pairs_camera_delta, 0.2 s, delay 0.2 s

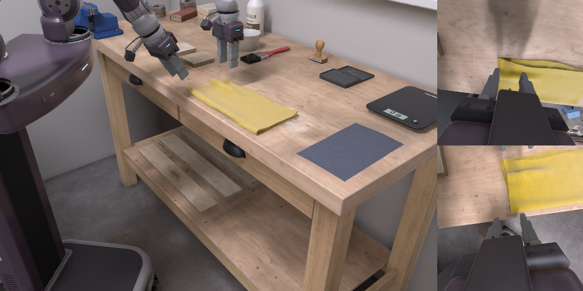R -119 -218 1206, 44 63 64, 61 31 -73, 43. L 29 -261 1258, 2 84 54, 58 43 -69, 44. Camera 703, -2 -84 -54

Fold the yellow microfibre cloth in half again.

R: position x=+23 y=+22 z=+19 rotation rx=-0.2 ry=-1.2 rz=-0.6 | L: position x=-17 y=+5 z=+27 rotation rx=-4.0 ry=-0.6 rz=-4.1
